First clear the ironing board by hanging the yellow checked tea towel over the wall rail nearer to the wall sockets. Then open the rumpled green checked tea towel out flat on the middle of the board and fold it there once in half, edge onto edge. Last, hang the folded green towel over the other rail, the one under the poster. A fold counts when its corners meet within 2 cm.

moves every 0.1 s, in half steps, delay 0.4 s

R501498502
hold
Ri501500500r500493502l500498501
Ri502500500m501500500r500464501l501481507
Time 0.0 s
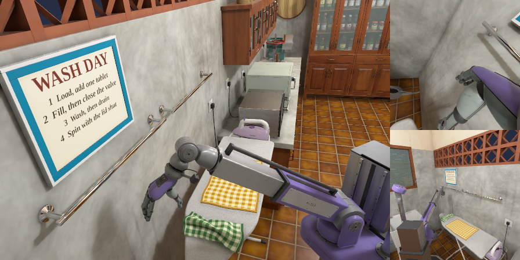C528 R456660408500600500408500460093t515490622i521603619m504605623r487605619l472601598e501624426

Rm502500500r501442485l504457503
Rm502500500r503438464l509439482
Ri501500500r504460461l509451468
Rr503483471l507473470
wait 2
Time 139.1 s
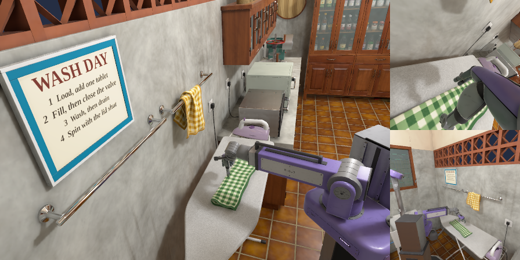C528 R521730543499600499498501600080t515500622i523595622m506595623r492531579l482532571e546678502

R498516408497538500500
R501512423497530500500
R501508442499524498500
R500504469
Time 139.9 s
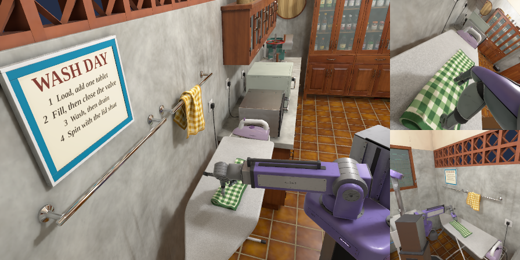C528 R518734512499600501544500590080t515500622i523595622m506595623r492531579l482532571e533681477

R501510502
R505528503
R505542503
R504542505
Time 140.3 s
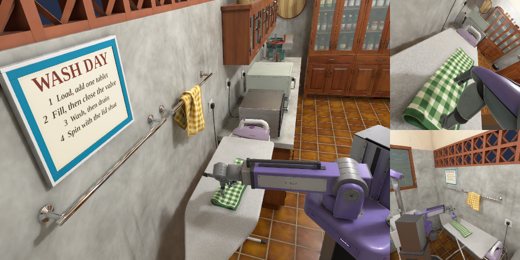C528 R518734511499600499545501589080t515500622i523595622m506595623r492531579l482532571e533681477

R503538503
R501532502
R502524499
hold
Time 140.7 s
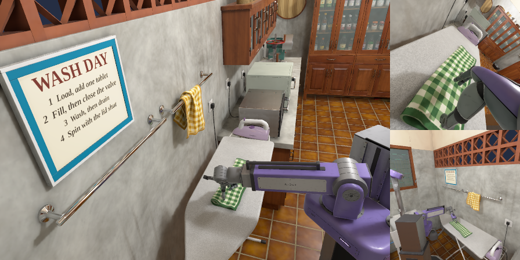C528 R519742512500600499545501590080t515500622i523595622m506595623r492531579l482532571e534687478

hold
R500504500
hold
Rt500502500i500498500m500499500
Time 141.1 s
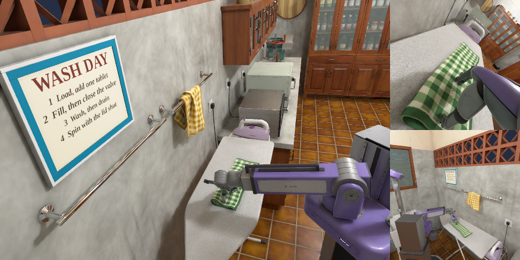C528 R519746512500600499545501590080t515500622i524595622m506595623r492531579l482532571e534691478

Rt500505500i500495501m500495500
Ri500497501
Ri500496501
Rt500505500i500496501m500495500
Ri500495501
Ri500495501m500495500
Rt500505500i500495500m500494500
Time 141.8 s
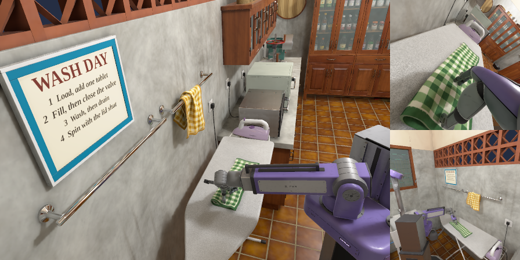C528 R519746512500600499545501590077t515501622i524593622m506594623r492531579l482532571e534691478

hold
Ri500495500
Rt500505500i500492500m500494500
Ri500491500
Ri500491500
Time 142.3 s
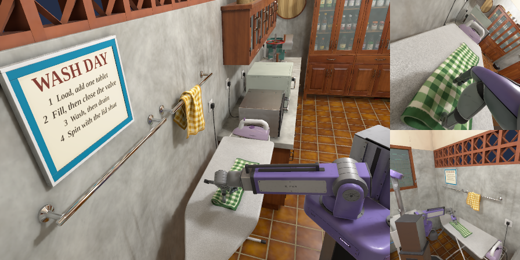C528 R519746512500600499545501590072t515503622i524589622m506593622r492531579l482532571e534691478

Rt500505500i500491500m500494500
hold
Ri500493500
Rt500505500m500494500
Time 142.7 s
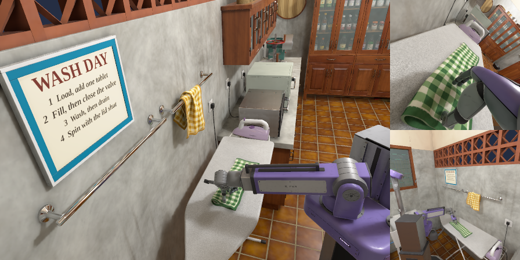C528 R519746512500600499545501590067t515505622i524583622m506591622r492531579l482532571e534691478

hold
Rt500505500i499495500
Rt500506500
Ri500495501
Rt500501499i500496500m500495500
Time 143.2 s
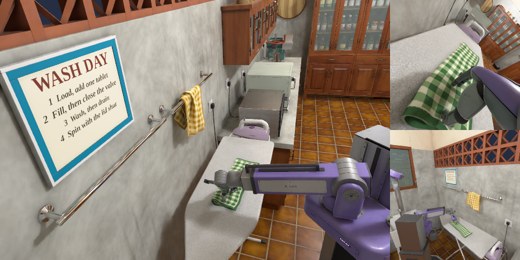C528 R519746512500600499545501590060t515508622i524577623m506588622r492531579l482532571e534691478

Rt500501500i500495500
Ri500492500
Rm500495500
Rt500501499i500491499
Ri499489499m500495500
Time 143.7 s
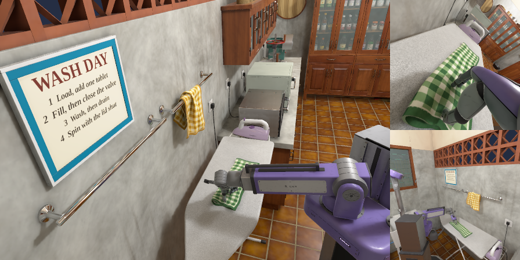C528 R519746512500600499545501590058t515508622i524575623m506588623r492531579l482532571e534691478

Ri499491499
Rt499500500i499497499m500495500
Rt500499500
hold
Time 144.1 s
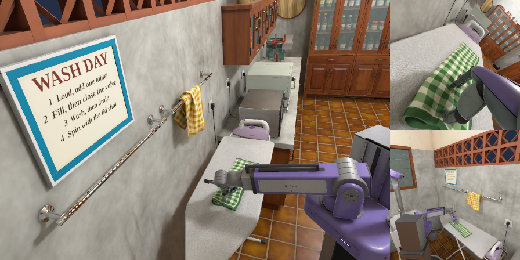C528 R520746512500600499545501589054t515508622i524569623m506586623r492531579l482532571e534691478

Ri500501500m500495500
Rt500499500
Ri500502500m500499500
Rt501518499i499493499m500490499r500499497l501500499
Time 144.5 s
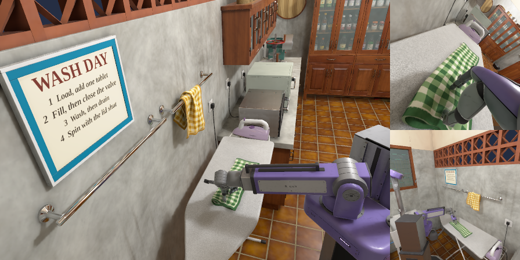C528 R519746512500600499545501590054t515507621i524567623m506586623r492531579l482532571e534691478

Rt503536493i498483495m499481496r500499496l501499496
Rt504548485i497476492m499473493l502499496
Rt504542483i497478492m499475493r500499496l502499496
Ri497483494m500483494r500499496l502500496
Rt504527486i496479492m500484495r500499496l501499496
Rt505529485i497477491m500483495r500499496l501499496
Rt506530483i498476489m500483494r500499496l500499496
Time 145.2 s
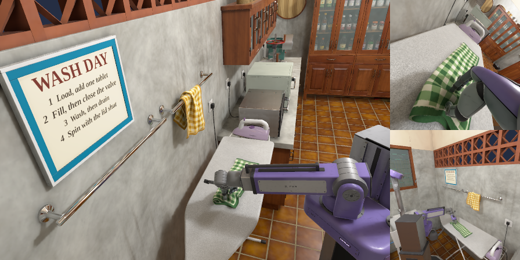C528 R519746512499600499544501590013t516534618i523556620m505568619r492530575l483531567e534691478

Rt505533481i494475488m499481493r500499496
Rt505535480i493475487m499480492r500499496l500500498
Rt505536479i492474486m499479491r500499496l500501498
Rt506538478m502480491r500500496
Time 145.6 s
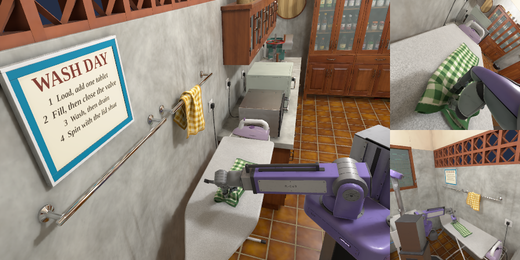C528 R520745512499600499545501590008t516535619i523554621m506562620r492529571l484530562e534691478

Rt506538477l500501498
Rt506538477m502481491r500500497
Rt506539477m500480490r500500497
Rr500501498
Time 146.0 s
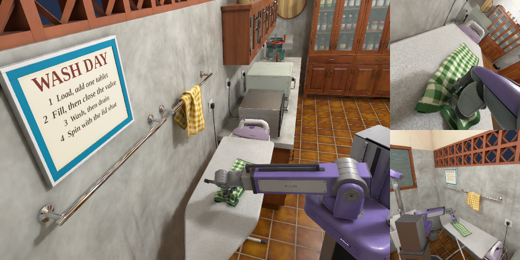C528 R520745512499600499544501590004t516535619i525551620m501558620r492528567l483530558e534690478

Rt506540476m498480489
Rm497479489
Rt506540475
hold
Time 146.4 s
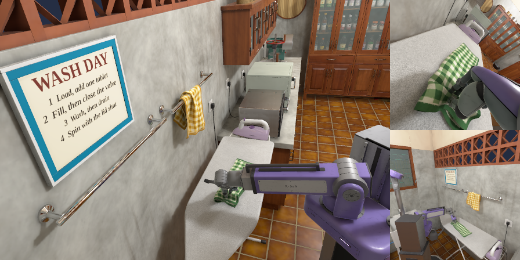C528 R520745512500600499545501590003t516536619i525551620m507557621r492528564l483531556e534690478

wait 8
R497496500
R497480500
R498468501
R498456504t507540475m498478488
R497446513502498499500m498478487
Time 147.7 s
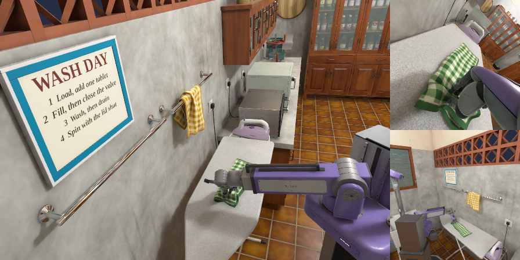C528 R520745512500600499545501590003t515536620i525551620m507557621r492529564l483531556e534690478

R494442518503496497500t507541474
R495444519504496499500
R497452518503496500500
R499470511
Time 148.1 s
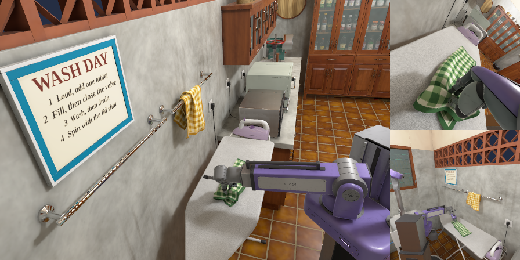C528 R519736513500600499544501590002t515536620i525551620m506557622r492529564l483531556e534683479

R498488504
hold
hold
hold
